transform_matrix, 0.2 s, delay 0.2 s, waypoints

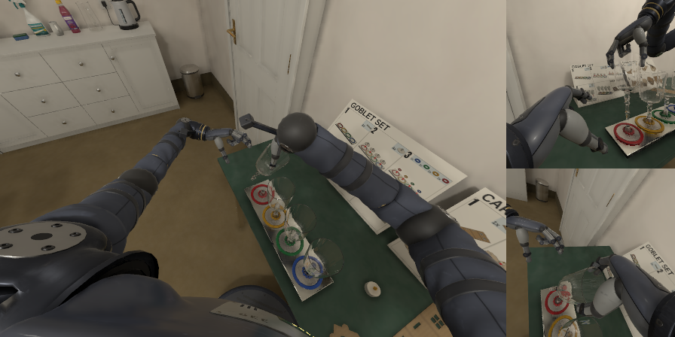R 507 95 248, -1 15 -99, 100 7 1, 69, tips 15 6 125, 24 89 126, 5 90 125, -10 43 56, -22 42 51. L 569 252 143, -23 -72 -65, -57 65 -51, 92, tips 15 7 124, 24 -100 125, 6 -100 126, -10 -40 66, -21 -39 60. Base. Head 20 51. Camera 122 26 670, 59 21 -78, 34 -94 0
right matrix: -0.069 0.998 -0.006 0.507 0.986 0.069 0.153 0.095 0.153 0.005 -0.988 0.248; gripper: 0.069; thumb: 0.015 0.006 0.125; index: 0.024 0.089 0.126; middle: 0.005 0.090 0.125; ring: -0.010 0.043 0.056; little: -0.022 0.042 0.051
left matrix: -0.789 -0.569 -0.233 0.569 -0.254 0.646 -0.719 0.252 0.560 -0.508 -0.654 0.143; gripper: 0.092; thumb: 0.015 0.007 0.124; index: 0.024 -0.100 0.125; middle: 0.006 -0.100 0.126; ring: -0.010 -0.040 0.066; little: -0.021 -0.039 0.060
base: 0.000 0.000 0.000
head: 0.350 0.897

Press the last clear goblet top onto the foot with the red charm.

right matrix: -0.075 0.997 0.013 0.500 0.988 0.076 -0.137 0.115 -0.137 0.003 -0.991 0.234; gripper: 0.054; thumb: 0.017 0.037 0.120; index: 0.023 0.072 0.125; middle: 0.005 0.072 0.122; little: -0.021 0.041 0.052
left matrix: -0.786 -0.572 -0.233 0.569 -0.255 0.644 -0.721 0.251 0.563 -0.508 -0.652 0.144; gripper: 0.093; thumb: 0.015 0.008 0.124; little: -0.022 -0.039 0.059
head: 0.347 0.897
